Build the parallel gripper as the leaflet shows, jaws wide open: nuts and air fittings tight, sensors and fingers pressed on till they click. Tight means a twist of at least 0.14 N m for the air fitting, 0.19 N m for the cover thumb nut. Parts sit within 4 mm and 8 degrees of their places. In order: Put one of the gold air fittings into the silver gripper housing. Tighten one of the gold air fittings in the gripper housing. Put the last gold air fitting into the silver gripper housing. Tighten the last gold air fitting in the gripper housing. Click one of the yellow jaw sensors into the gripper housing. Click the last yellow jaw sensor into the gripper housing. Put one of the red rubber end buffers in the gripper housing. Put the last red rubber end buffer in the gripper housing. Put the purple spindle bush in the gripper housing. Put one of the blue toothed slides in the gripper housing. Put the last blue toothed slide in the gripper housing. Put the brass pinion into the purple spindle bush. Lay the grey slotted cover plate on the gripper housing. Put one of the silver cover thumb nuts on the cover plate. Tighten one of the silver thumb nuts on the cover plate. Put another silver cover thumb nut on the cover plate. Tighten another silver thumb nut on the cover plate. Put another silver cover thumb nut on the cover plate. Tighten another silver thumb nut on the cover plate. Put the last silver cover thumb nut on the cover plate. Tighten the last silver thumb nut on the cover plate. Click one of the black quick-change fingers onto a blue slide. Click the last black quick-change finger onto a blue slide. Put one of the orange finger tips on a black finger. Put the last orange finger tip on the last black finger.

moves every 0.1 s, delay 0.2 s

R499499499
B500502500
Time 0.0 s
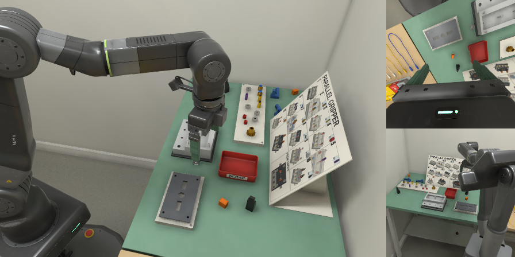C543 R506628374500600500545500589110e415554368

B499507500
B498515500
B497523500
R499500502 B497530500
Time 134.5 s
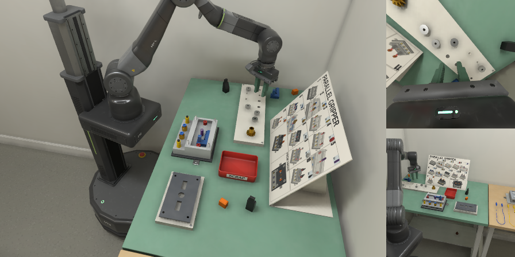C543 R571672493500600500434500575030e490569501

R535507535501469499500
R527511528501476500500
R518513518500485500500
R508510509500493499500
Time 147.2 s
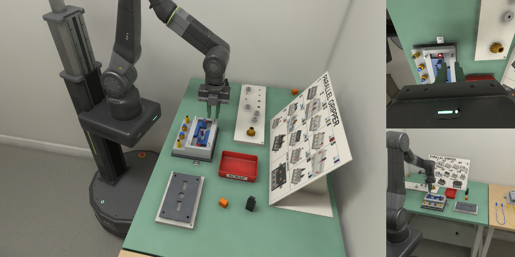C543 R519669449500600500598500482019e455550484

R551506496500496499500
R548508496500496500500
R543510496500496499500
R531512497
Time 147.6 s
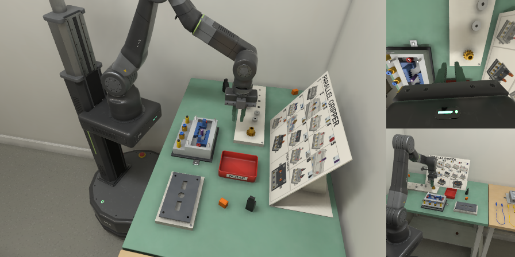C543 R543671447500600500599500488029e473558481

R518512499
R508509500
R501505500
hold
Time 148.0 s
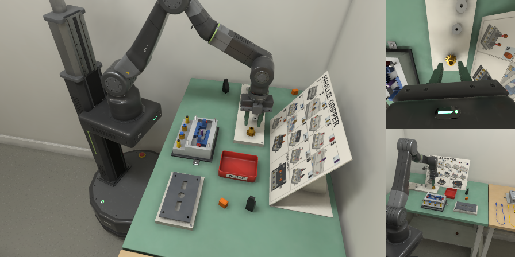C543 R555677446500600500600500491037e484566479

hold
hold
hold
R499507499
R499515499
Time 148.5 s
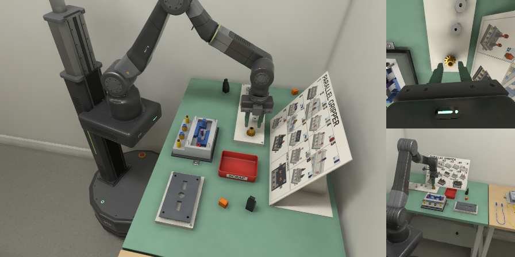C543 R555678446500600500600500491037e485567479

R499516499
R499511500
R499505500
R500501500499499500500
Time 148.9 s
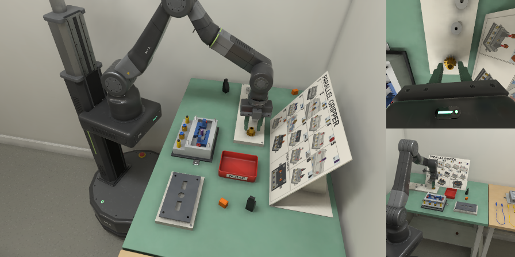C543 R555683446500600500600500491037e488569478

hold
R499499500500500500463
hold
hold
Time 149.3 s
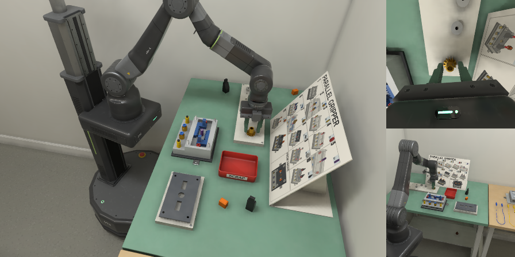C543 R555684446500600499600500491037e488570478

hold
hold
hold
hold
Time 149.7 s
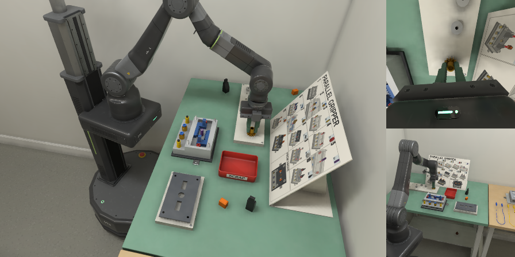C543 R555684446500600500600500491018e488570478

hold
R499483500
R495468499
R478467496500501500500
R460475494500502500500
R450481493500503500500
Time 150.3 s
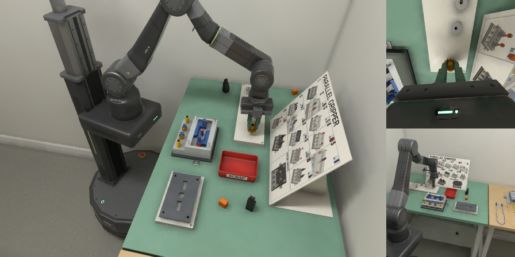C543 R555678446500600500600500491017e485567479

R447485493500504501500
R445487493500504501500
R444489493500503500500
R445491492500503500500
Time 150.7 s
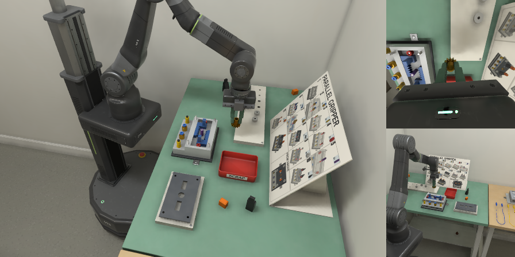C543 R535669443500600500599500487017e469557480

R449494492500503501500
R462501494500502501500
R476507497
R489507499500501501500
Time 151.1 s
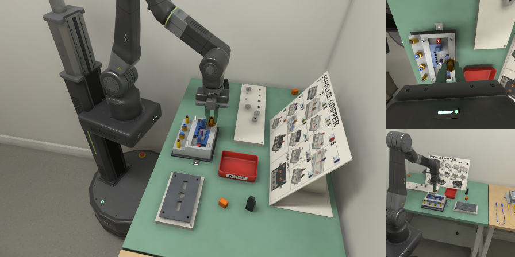C543 R512665439501600500598499482017e452550481

R497504499
R500502500
R500502500
R499501501
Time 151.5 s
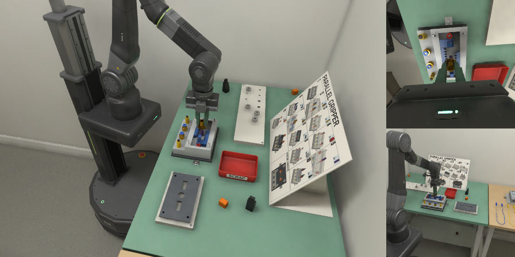C543 R506668438500600500598500481017e450549481

hold
hold
hold
R499500500499498497500
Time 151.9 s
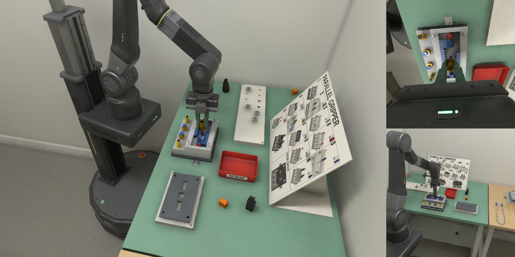C543 R506669438500600500598500481017e450549481

R498501500499496493500
R496501501498495491500
R496501501497494491500
R498502500497493490500
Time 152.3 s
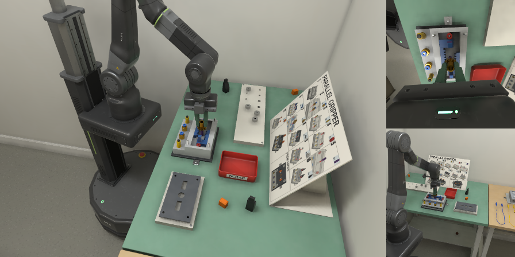C543 R505669438506600499599494484017e449549481

R499502500497493490500
R499502500498495493500
R499502500499497496500
R500502501501503498500
